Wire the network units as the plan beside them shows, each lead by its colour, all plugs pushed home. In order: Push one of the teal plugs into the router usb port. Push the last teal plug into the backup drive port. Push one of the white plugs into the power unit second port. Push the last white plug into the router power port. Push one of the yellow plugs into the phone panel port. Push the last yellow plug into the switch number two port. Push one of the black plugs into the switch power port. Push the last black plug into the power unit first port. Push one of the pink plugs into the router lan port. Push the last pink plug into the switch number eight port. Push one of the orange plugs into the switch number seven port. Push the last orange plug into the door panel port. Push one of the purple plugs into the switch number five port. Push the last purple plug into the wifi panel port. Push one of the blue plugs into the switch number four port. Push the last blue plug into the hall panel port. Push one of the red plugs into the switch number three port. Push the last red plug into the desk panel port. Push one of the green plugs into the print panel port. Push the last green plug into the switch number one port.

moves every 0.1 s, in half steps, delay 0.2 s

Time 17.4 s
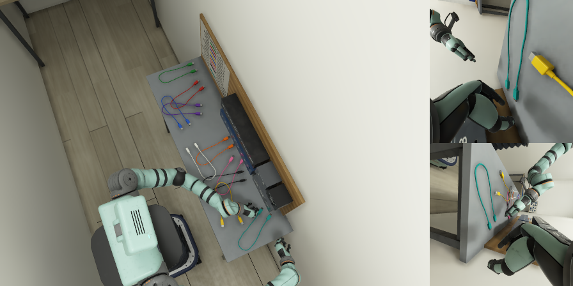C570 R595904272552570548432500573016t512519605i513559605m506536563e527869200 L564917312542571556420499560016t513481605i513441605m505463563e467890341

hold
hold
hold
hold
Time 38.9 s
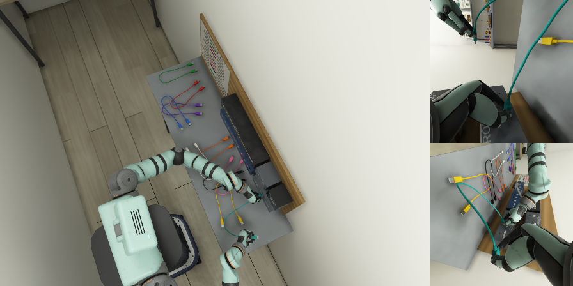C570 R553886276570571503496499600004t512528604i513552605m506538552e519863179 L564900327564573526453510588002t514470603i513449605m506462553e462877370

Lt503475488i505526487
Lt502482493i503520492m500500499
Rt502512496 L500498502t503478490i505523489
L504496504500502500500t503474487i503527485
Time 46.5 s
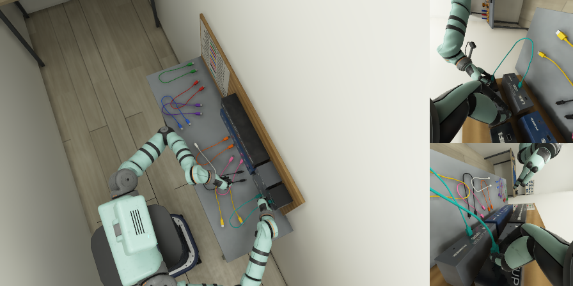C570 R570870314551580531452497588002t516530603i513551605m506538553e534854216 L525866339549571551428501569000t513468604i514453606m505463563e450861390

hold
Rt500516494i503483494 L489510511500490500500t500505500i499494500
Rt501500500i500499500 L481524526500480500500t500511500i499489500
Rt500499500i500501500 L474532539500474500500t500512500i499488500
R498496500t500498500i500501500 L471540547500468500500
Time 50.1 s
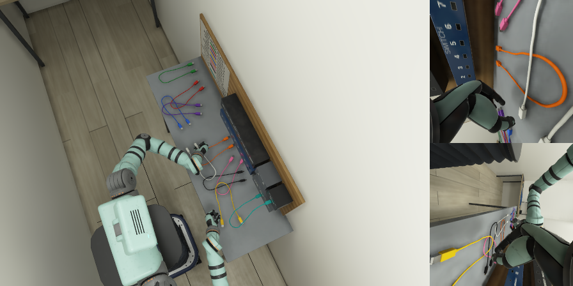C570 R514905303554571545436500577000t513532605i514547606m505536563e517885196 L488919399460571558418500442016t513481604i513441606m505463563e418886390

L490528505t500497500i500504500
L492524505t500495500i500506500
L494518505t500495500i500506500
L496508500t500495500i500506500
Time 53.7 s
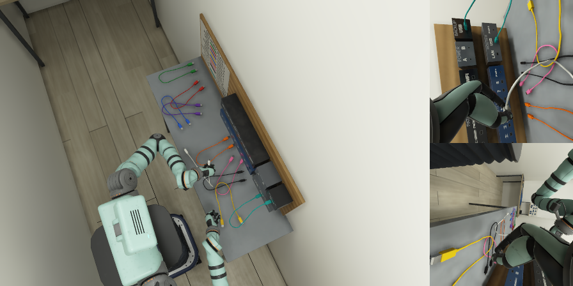C570 R514905303554571545436500577000t513532605i514547606m505536563e517885196 L504884358510571570401500514002t515472604i514452606m505462553e439879388

L506440477500528500500
L501436488500528498500
L496432498500528498500t501485495i503514494
L494430501500526500500t501483494i503517493
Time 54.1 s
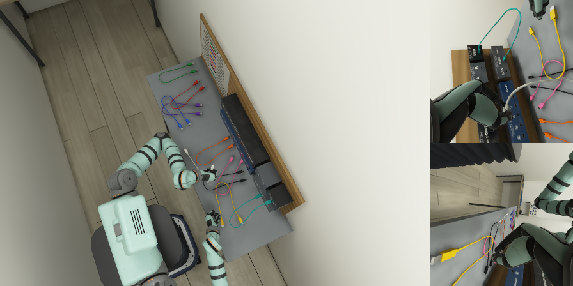C570 R514905303554571545436500577000t513532605i514547606m505536563e517885196 L507872351524571566406500535002t514472604i513453605m505462553e443871390

L494428501500526500500t501480492i503519491
L494426501498526500500t502478491i502522489
L496426500500526500500t504476490i502524487e499470510
L496426502500526500500t506476489i503525486e503474506
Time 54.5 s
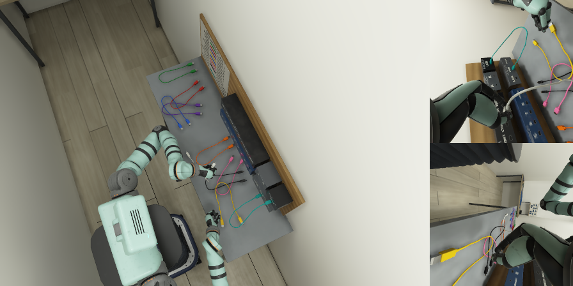C570 R514905303554571545436500577000t513532605i514547606m505536563e517885196 L506857351538571560415500553001t512471604i516453606m505462553e442862394

L496426504500526500500e505474506
L496426502500526500500i505525487e508472503
L498426502500526500500
L496426502500526498500
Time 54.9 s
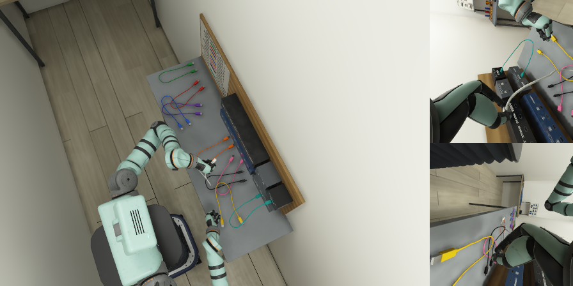C570 R514905303554571545436500577000t513532605i514547606m505536563e517885196 L506839352550571549430500571001t514471604i514453605m505462553e443855395

L494428501500526498500
L494428501500528500500e516468496
L496430500500526500500e517468494
L496438500500522500500t501476489e517470492
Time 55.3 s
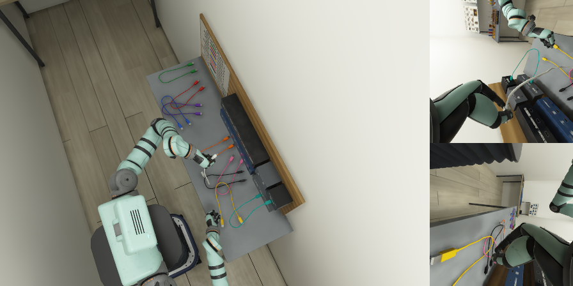C570 R514905303554571545436500577000t513532605i514547606m505536563e517885196 L505825352558571539444500583001t515471604i513453605m505462553e445847396

L496448498500518500500
L498468498500512498500
hold
Lt501479491i505523489
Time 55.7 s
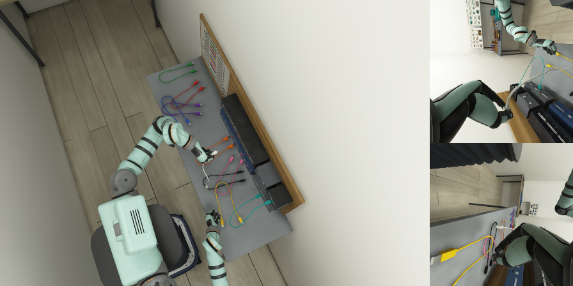C570 R514905303554571545436500577000t513532605i514547606m505536563e517885196 L505813352564571529458500591001t515471604i513453605m505462553e448841394

Lt499487495i503516493
Lt499490497i502512495
hold
hold
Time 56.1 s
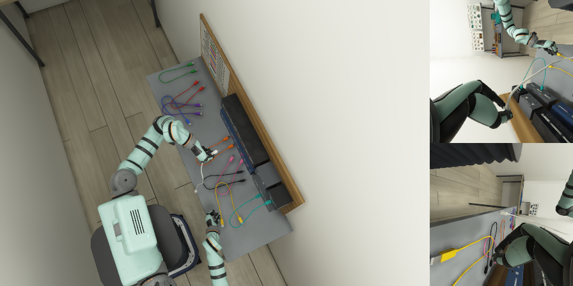C570 R514905303554571545436500577000t513532605i514547606m505536563e517885196 L505813352564571529459501591001t514471604i513452605m505462553e448841394

Lt500488496
L496498498
hold
hold
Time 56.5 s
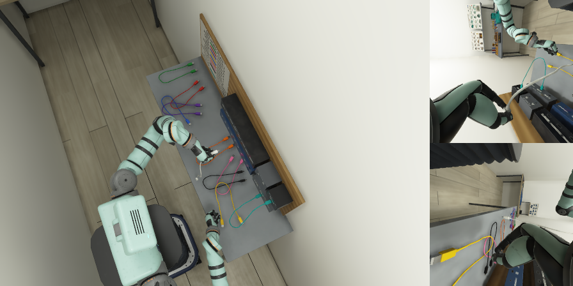C570 R514905303554571545436500577000t513532605i514547606m505536563e517885196 L505813352564571529459501591002t513473604i514453605m505462553e448841394

hold
hold
hold
hold
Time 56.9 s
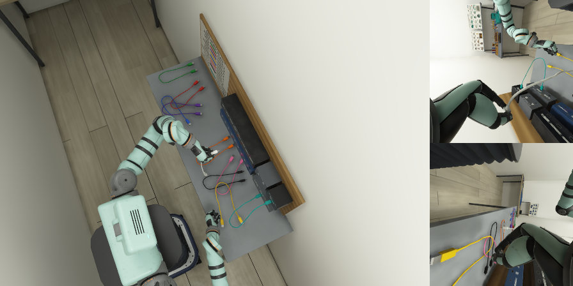C570 R514905303554571545436500577000t513532605i514547606m505536563e517885196 L505813352564571529458501591002t513472604i514453605m505462553e447841394

hold
hold
hold
hold
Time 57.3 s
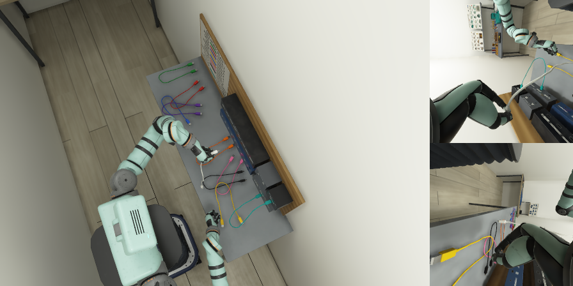C570 R514905303554571545436500577000t513532605i514547606m505536563e517885196 L505813352564571529458501591002t513472604i514453605m505462553e447841394

hold
hold
hold
hold
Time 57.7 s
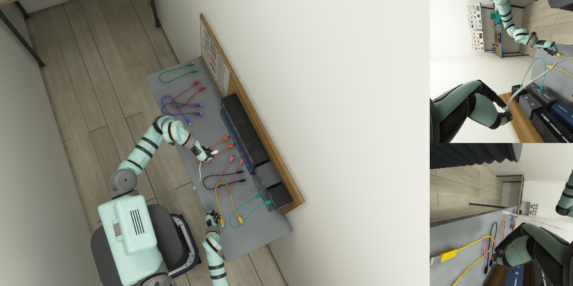C570 R514905303554571545436500577000t513532605i514547606m505536563e517885196 L505813352564571529458501591002t513472604i514453605m505462553e447841394

hold
hold
hold
hold
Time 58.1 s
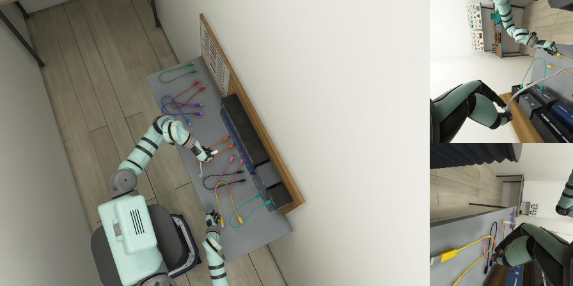C570 R514905303554571545436500577000t513532605i514547606m505536563e517885196 L505813352564571529458501591002t513472604i514453605m505462553e447841394

hold
hold
hold
hold
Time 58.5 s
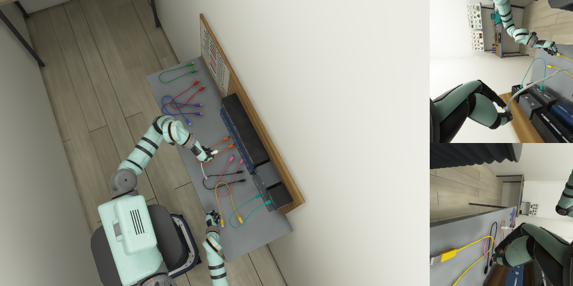C570 R514905303554571545436500577000t513532605i514547606m505536563e517885196 L505813352564571529458501591002t513472604i513453605m505462553e447841394

hold
hold
L505498526t502487496i502511496
L512498557
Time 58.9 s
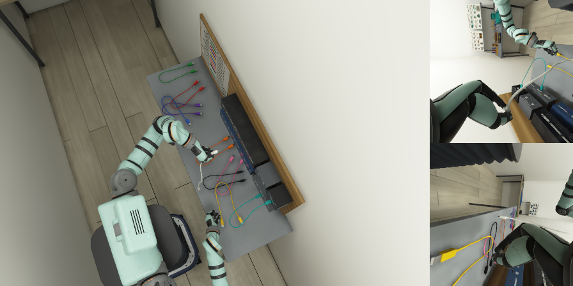C570 R514905303554571545436500577000t513532605i514547606m505536563e517885196 L505813352564571529458501591002t513472604i513453605m505462553e447841394

L518496581
L522496592t502485495i502514495e498516500
L524494596502498500500t502483494i503517493e504510498
L524494594t503481492i504519491e506502497
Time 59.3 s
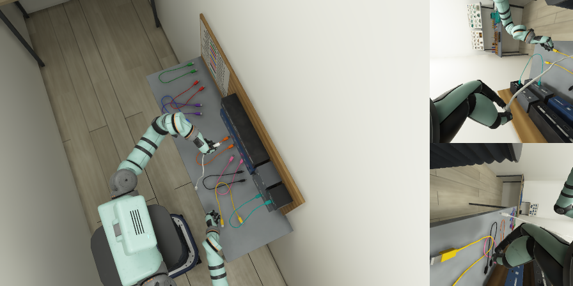C570 R514905303554571545436500577000t513532605i514547606m505536563e517885196 L509813365564571528459501591002t513472604i514453605m505462553e446845395

L524496594t502478491i504522490e510498495
L524498594t503476489i505524488e515494492
L524496592t503475488i505525487
L525498590
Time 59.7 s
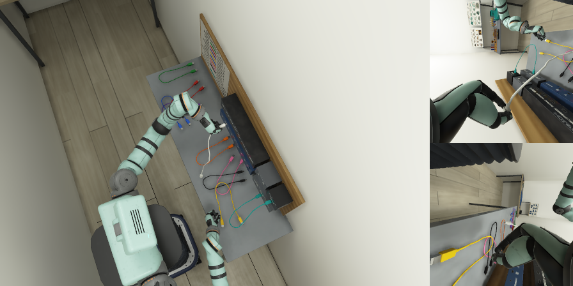C570 R514905303554571545436500577000t513532605i514547606m505536563e517885196 L515813387564571528459501591001t513471604i514453605m505462553e447844394

L523504588t503476489
L518514579
L511536549
L504556520
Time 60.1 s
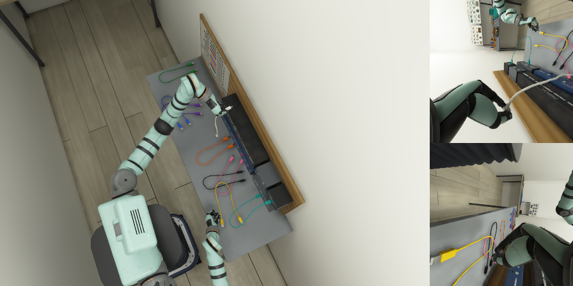C570 R514905303554571545436500577000t513532605i514547606m505536563e517885196 L520815407564571528459501591001t513471604i514453606m505462553e450840393

L501564506t502478491i504522489
L498564500t501486495i502515494e497562494
L494566501t501488496i502513495
R500498498 L490568503t502485495i503516494
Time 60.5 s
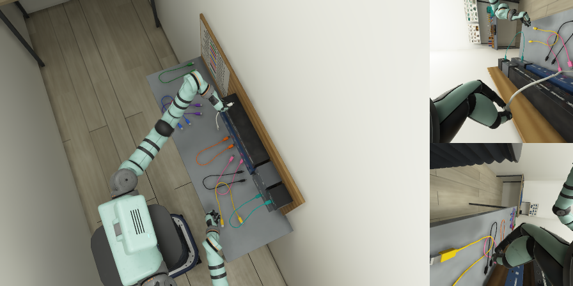C570 R514905303554571545436500577000t513532605i514547606m505536563e517885196 L522827412564571529458500591001t513471604i514453606m505462553e449851393

L479570508t502482493i504518492
L471572511t502484494i503517493
L467572515t502482493i504518492e475558493
L468574519t502480492i504521490e477554490
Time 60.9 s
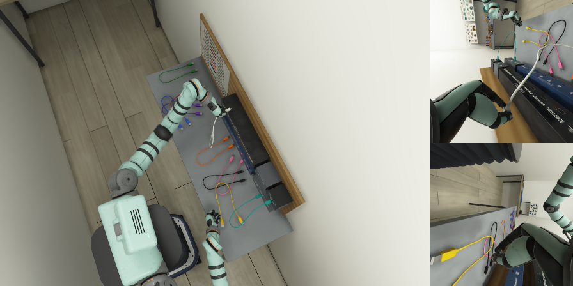C570 R514905303554571545436500577000t513532605i514547606m505536563e517885196 L518843414564571530458500591001t513471604i513453606m505462553e443865393

L468572517t503477490i505523488e473550491
L465570516t503475489i505525487e473548489
L465570516e472546485
L465574516t503475488e474546485
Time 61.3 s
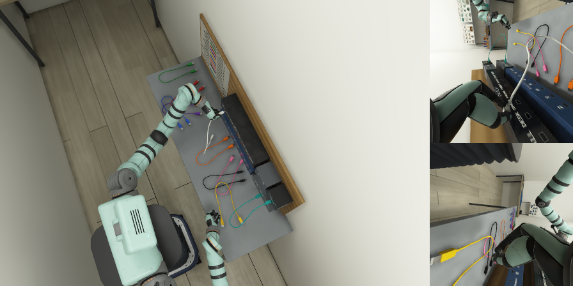C570 R514905303554571545436500577000t513532605i514547606m505536563e517885196 L511860418564571530458500591001t513471604i513453605m505462553e437877390

L465574516e476544482
L466574518t503478490i504522489e478540482
L466574518t503477490i505524488e478534480
L467574515t502483494i503517492e480532480
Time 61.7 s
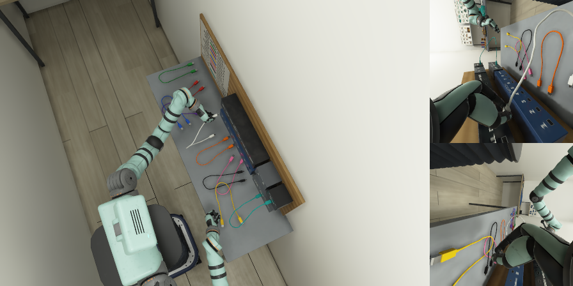C570 R514905303554571545436500577000t513532605i514547606m505536563e517885196 L503879423564571529458500591001t513471604i514453606m505462553e431887386

L467572515t501489497i502511496e484528482
L468572517e488526483
L470572517t501488496e490524483
L470572517t502485495i502514494e490520485
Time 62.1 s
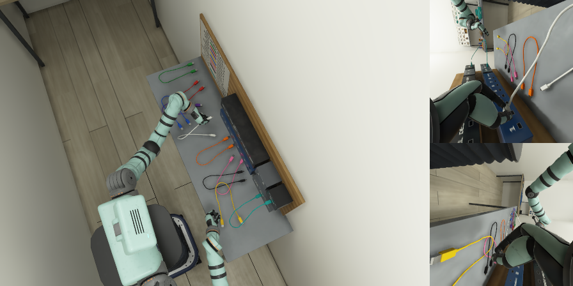C570 R514905303554571545436500577000t513532605i514547606m505536563e517885196 L497894427564571529458501591002t513472604i514453606m505462553e426894382

L470572517t502483493i503517492e491516487
L468572517t502481492i503520491e493512489
L469564515t502478491i504522490
L475550511t503476489i505524488
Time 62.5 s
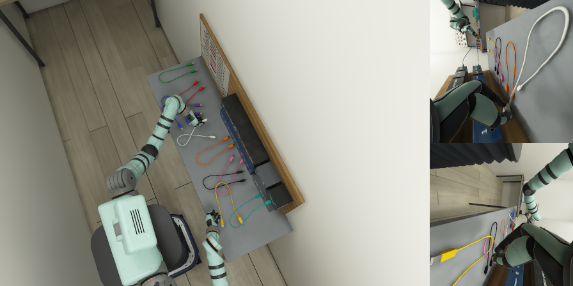C570 R514905303554571545436500577000t513532605i514547606m505536563e517885196 L490913432565571529458501591001t513471604i513453605m505462553e424898379

L484528506t503475489i504525487
Lt503478491i504522489
Lt503481492i504520490
Lt502488496i502512495
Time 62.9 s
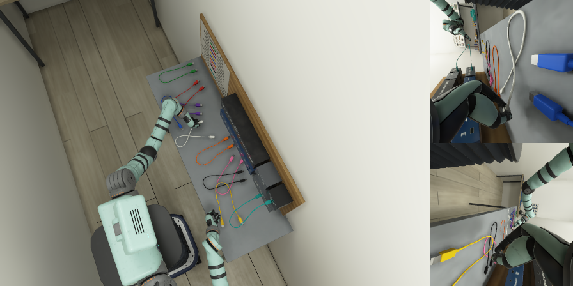C570 R514905303554571545436500577000t513532605i514547606m505536563e517885196 L486921434564571529458500591001t513471604i514453606m505462553e423899378

Lt502489496
hold
hold
hold
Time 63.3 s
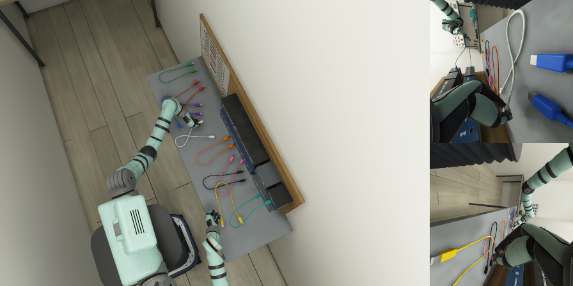C570 R514905303554571545436500577000t513532605i514547606m505536563e517885196 L486921434564571529458500591002t513472604i514452606m505462553e423899378

hold
L500494498
hold
hold
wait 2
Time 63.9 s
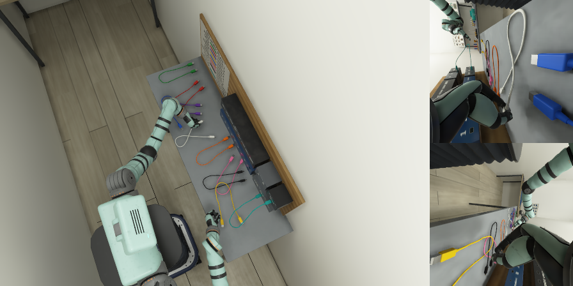C570 R514905303554571545436500577000t513532605i514547606m505536563e517885196 L486921434564571529458500591002t513472604i514452605m505462553e423899378

L500498518500496500500
L502498540500490500500
L504496556500488500500t501487496i502513495
L504494562500486500500t501484495i502516494
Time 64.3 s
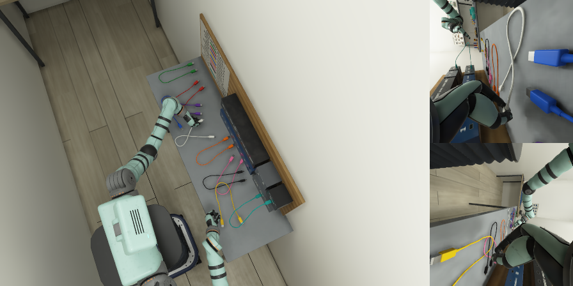C570 R514905303554571545436500577000t513532605i514547606m505536563e517885196 L487921438563571531455501589002t513472604i514453605m505462553e424896381

L504492558502486500500t501482493i503518492
L503492546502488502500t502479492i504521491
L498494524t503477490i505523488
L499494506502496500500t503475489i505525487
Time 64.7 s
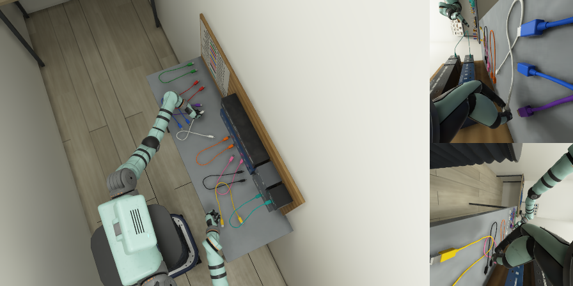C570 R514905303554571545436500577000t513532605i514547606m505536563e517885196 L488921451560571537447501585001t513471604i514453606m505462553e428885389

Lt502478491i504523489
Lt502485495i503515494
Lt501489496i502511495
L498496496i501512495
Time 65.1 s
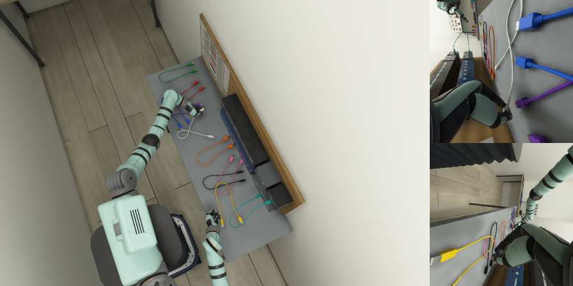C570 R514905303554571545436500577000t513532605i514547606m505536563e517885196 L488921452559571538446500584001t513471604i514453606m505462553e428884389

hold
Lt502489496
hold
R500498500
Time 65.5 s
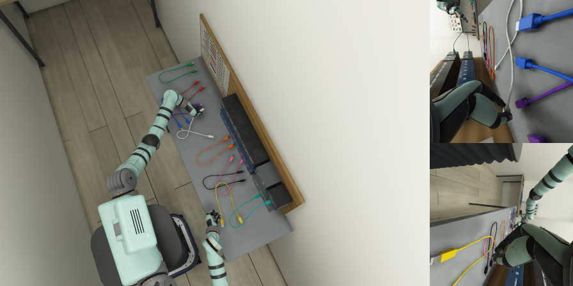C570 R514905303554571545436500577000t513532605i514547606m505536563e517885196 L488921452559571538446500584002t513472604i513452605m505462553e428885389

R507498511500508500500
R517500526500516500500
R526500542500524500500
R533500551500532500500
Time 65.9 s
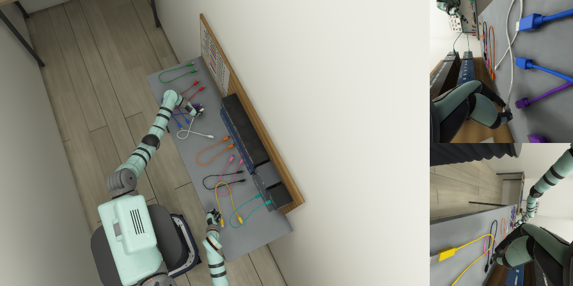C570 R516906306557571542441500580000t513532605i514547606m505536563e517887200 L488921452559571538446500584002t513472604i513452605m505462553e428885389

R536500555500534500500
R536500557502534498500
R538502554502534498500
R538500552500536500500
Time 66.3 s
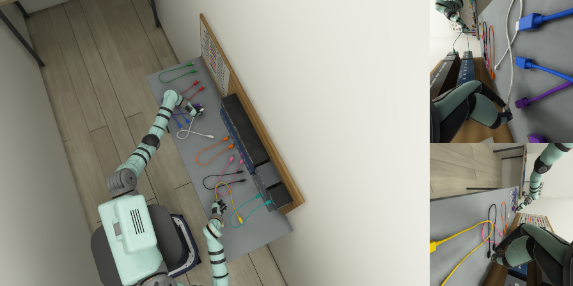C570 R524907318565571527462500592000t513532605i514547606m505536563e515894216 L488921452559571538446500584002t513472604i513452605m505462553e428885389

R538498552500536500500
R540496554502534498500
R540498556502534498500
R538500556500534498500e490482583
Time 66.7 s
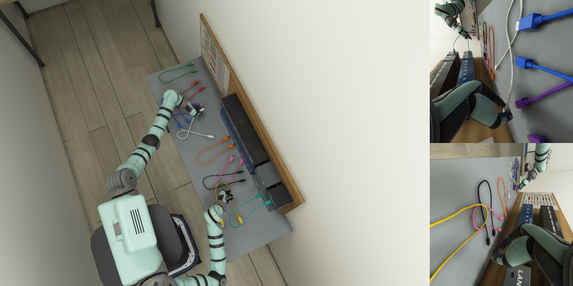C570 R533907330570571509487500599000t513532605i514547606m505536563e511896233 L488921452559571538446500584002t513472604i513452605m505462553e428885389

R536500557500534498500e498466581
R536500555502532498500e492464579 L500496496
R529498543502526498500
R519498528502518500500
